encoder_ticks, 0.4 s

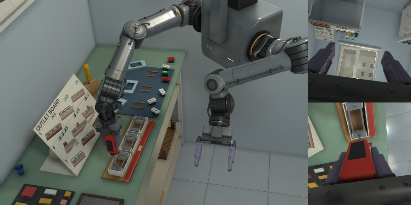R joints 96 0 -121 49 -69 24 104, 624 -71 209, 1 0 -100, -63 78 0, 46. L joints 142 47 -147 129 -80 -39 -155, 512 431 421, 67 56 -50, -64 77 0, 94. Torso joints 605. Base. Camera 1136 1103 1403, -42 -66 -62, -81 58 -7
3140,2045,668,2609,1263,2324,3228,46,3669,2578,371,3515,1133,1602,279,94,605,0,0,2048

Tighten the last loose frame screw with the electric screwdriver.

3140,2054,676,2621,1265,2314,3240,37,3669,2578,371,3516,1133,1602,279,94,605,0,0,2048
